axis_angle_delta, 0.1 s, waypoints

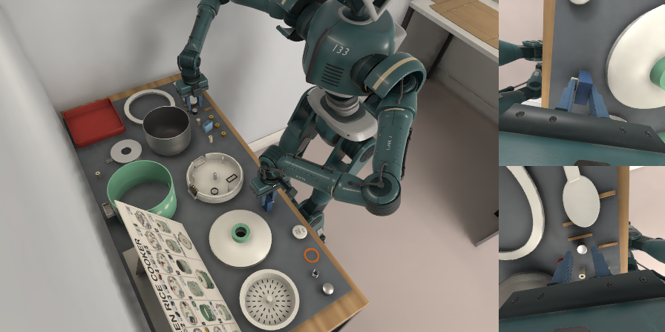R 408 -331 51, 0 0 -100, -100 0 0, 34. L 396 172 50, -1 0 -100, 100 -1 -1, 26. Base. Camera 812 654 1046, -35 -50 -79, -85 52 5

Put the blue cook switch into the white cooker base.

right position: 0.0 0.0 0.1; rotation: -0.06 -0.30 -0.95 0.5
left position: 0.0 0.0 0.0; gripper: 0.0
base: 0.0 0.0 0.0
